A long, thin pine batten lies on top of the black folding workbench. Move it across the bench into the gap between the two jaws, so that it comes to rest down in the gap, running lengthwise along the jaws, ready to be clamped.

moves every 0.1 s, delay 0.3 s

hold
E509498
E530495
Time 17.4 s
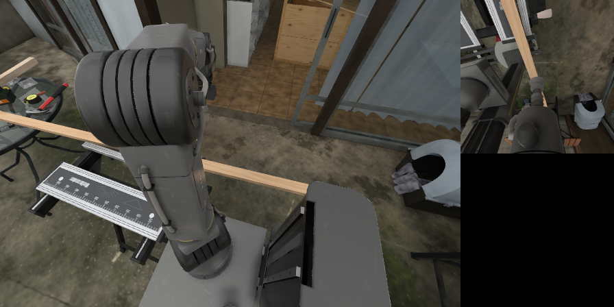C554 R475607372500600500530500595040e473532289 E427554

E550492
E554491
E538494
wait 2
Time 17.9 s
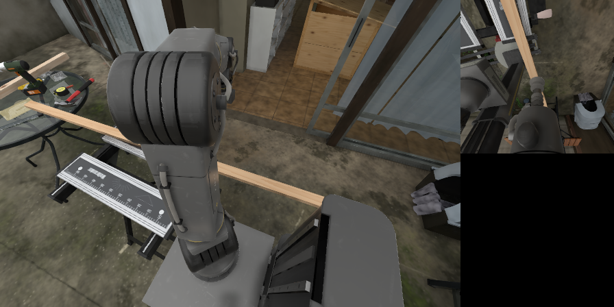C553 R498608373500600500545500589040e484533291 E436552

hold
hold
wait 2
R485504505
R469509510
R459512514
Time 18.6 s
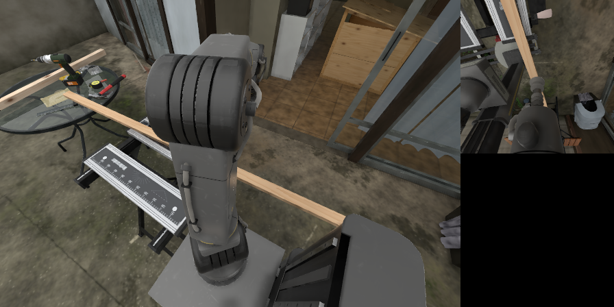C552 R508608373500600500551500586040e488533291 E440552

R456514515
R453516516
R452517516
R453517516
R454518516
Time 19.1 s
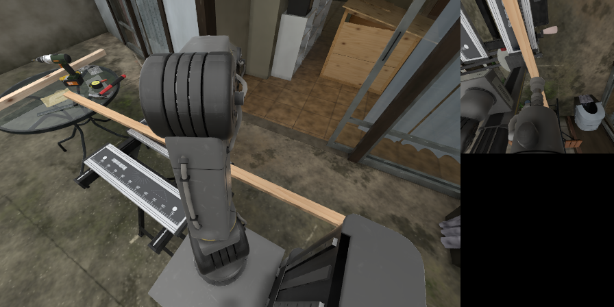C552 R492613378500600500551500586040e484534296 E440552

R454520515
R455521515
R456523515
R457525515
R458528514
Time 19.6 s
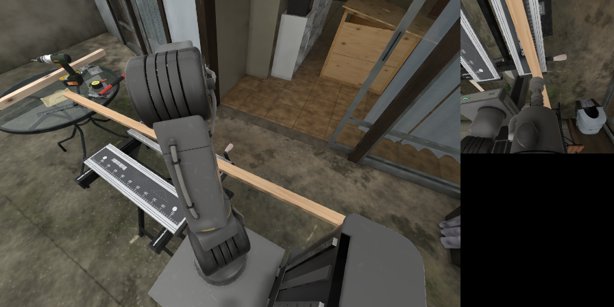C552 R466623387500600500551500586040e474539308 E440552

R460530513
R463533512
R467537512
R472541510
R478542507
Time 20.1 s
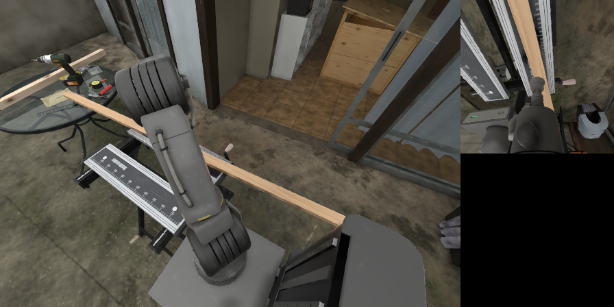C552 R441639396500600499551500586040e460552322 E440552

R487537504
R494530502
R499517501
R500505500
hold
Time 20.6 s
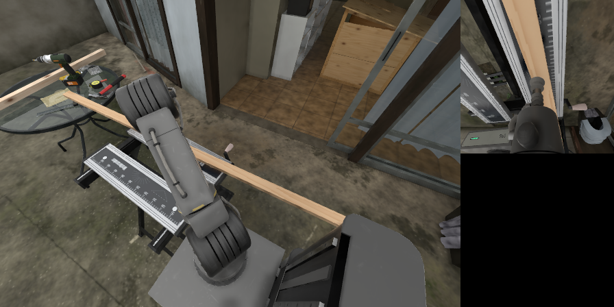C552 R429659401500600500551500586040e453563330 E440552

hold
R500510500500500500460
R500520500
R500521501
R501516500
